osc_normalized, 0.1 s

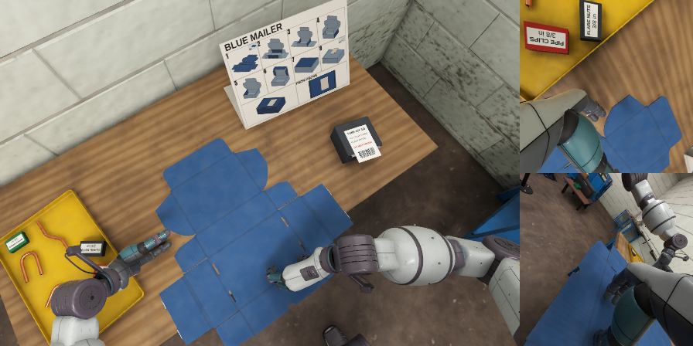R 473 -35 29, 34 3 -94, 8 99 6, 60, tips 21 18 153, 30 98 155, 5 99 154. L 734 219 90, 8 -96 -26, -16 -27 95, 119, tips 21 14 152, 30 -128 154, 5 -130 155. Base. Camera 483 57 978, 28 -18 -94, -56 -83 0

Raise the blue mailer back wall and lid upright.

[0.000, 0.000, -0.013, 0.000, 0.000, 0.000, -0.02, 0.000, 0.000, 0.000, 0.000, 0.000, 0.000, 0.000, 0.000, 0.000, 0.000, 0.000, 0.000, 0.000, 0.000, 0.000, -1.00, 0.000, 0.000, 0.000, 0.000, 0.000, 0.000, 0.000, 0.000, 0.000, 0.000, 0.000, 0.000]
